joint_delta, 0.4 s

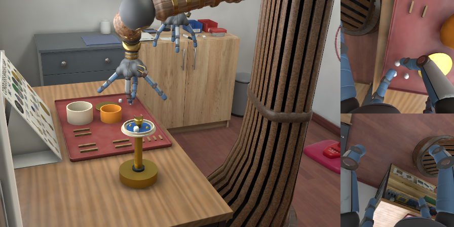R joints 105 105 -123 142 72 -57 -53, 297 -500 160, 0 0 -100, 0 100 0, 195, tips 0 -110 179, 109 0 179, 0 109 179, -109 0 179. L joints 18 79 -115 105 71 -70 -12, 529 -44 36, 0 0 -100, 26 97 0, 25, tips 0 22 179, 146 0 158, 0 -23 179, -146 0 157. Torso joints 422. Base. Camera 520 1507 681, -10 -90 -42, -100 9 4

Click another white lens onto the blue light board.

Rt500500500i500500500m500500500r500500500 L499488493489488508498498t500498500i500500500m500502500r501500501 B500500500
